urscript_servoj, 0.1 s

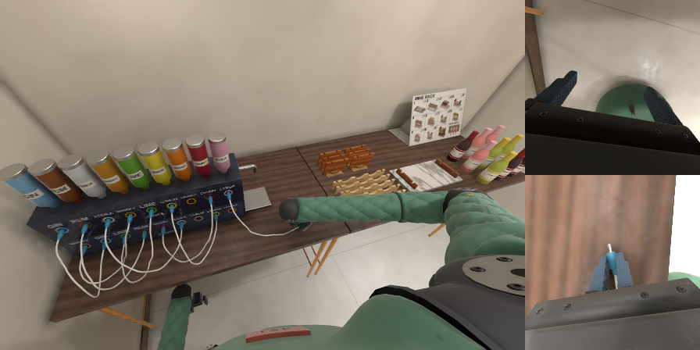R joints 38 55 -79 120 29 -101 142, 527 -337 816, 13 -48 -87, -97 -26 0, 13. L joints -12 5 -6 80 4 -67 6, 439 243 429, 0 0 -100, 0 -100 0, 110. Torso joints 848. Base. Camera 135 -26 1608, 66 -19 -72, -28 -96 0
servoj([0.6579, 0.9658, -1.3795, 2.1008, 0.5122, -1.7619, 2.4843]) # right
rq_move(226) # right
servoj([-0.2144, 0.0894, -0.1116, 1.4029, 0.0680, -1.1776, 0.1022]) # left
rq_move(0) # left
set_torso([0.848])
set_base([0.000, 0.000, 0.0000])

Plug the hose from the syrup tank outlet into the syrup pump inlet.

servoj([0.6607, 0.9681, -1.3772, 2.1092, 0.5152, -1.7674, 2.4808]) # right
rq_move(254) # right
set_base([0.000, 0.000, -0.0003])
